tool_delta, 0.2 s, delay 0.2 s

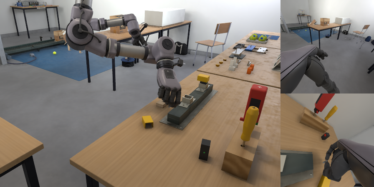R 112 391 723, -15 98 -10, 32 -5 -95, 0, tips 15 34 109, 22 55 110, 5 44 72, -11 40 65, -27 38 58. L 41 372 1595, 57 79 23, 41 -3 -91, 96, tips 15 12 123, 26 -105 124, 5 -106 125, -16 -106 122, -40 -102 103. Base. Camera 475, 1 43 90, 100 -2 0

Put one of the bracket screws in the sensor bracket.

R577458484490504441501t500501500i500499499m500500500r500500500l500500500 L500500500500500500500 B500500500
